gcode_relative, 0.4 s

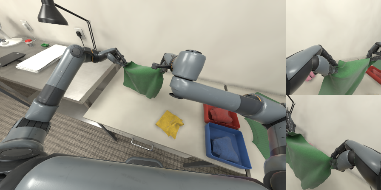R 533 -48 1110, 31 19 -93, 95 -5 31, 0, tips 19 46 121, 24 57 125, 6 44 123, -14 43 56. L 588 162 1100, -10 -79 -61, -92 31 -24, 0, tips 16 -38 125, 24 -52 125, 6 -49 124, -14 -43 56. Base. Head 6 52. Camera 125 8 1419, 61 6 -79, 10 -99 0

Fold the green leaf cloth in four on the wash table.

T1 G91 G1 X-1.9 Y0.4 Z-10.0 A2.3 B0.1 C-4.6 S0.0
T2 G91 G1 X-2.4 Y2.2 Z-1.9 A7.1 B-6.1 C2.8 S0.0
